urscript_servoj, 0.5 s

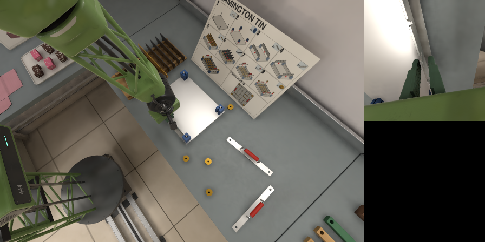R joints 9 49 118 1 13 -106, 751 -107 878, 0 0 -100, -99 -11 0, 17. Torso joints 755. Base. Camera 707 -361 1556, 12 30 -95, 83 -56 -7
servoj([0.1541, 0.8482, 2.0610, 0.0107, 0.2320, -1.8465])
rq_move(213)
set_torso([0.755])
set_base([0.000, 0.000, 0.0000])

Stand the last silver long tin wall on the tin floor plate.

servoj([0.1515, 0.7953, 2.0635, 0.0085, 0.2819, -1.8417])
